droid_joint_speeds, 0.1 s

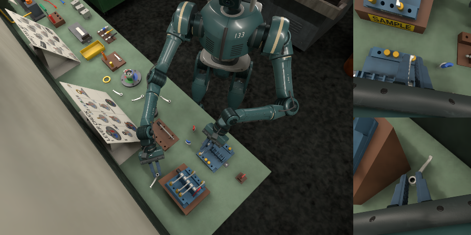R joints 61 12 -37 42 -122 48 -28, 752 -132 49, 63 43 -64, 56 -83 0, 15. L joints 54 26 -57 99 -141 70 29, 577 46 76, 59 -33 -74, -49 -87 1, 12. Torso joints 435. Base. Camera 888 92 1062, -39 -21 -90, -33 94 -7

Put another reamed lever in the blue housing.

[-0.26, 0.39, 0.05, 1.22, -0.14, 0.42, 0.88, 1.00, 0.11, -0.06, 0.31, 0.13, 0.29, 0.20, 0.33, 0.86, -0.003, 0.000, 0.000, 0.00]
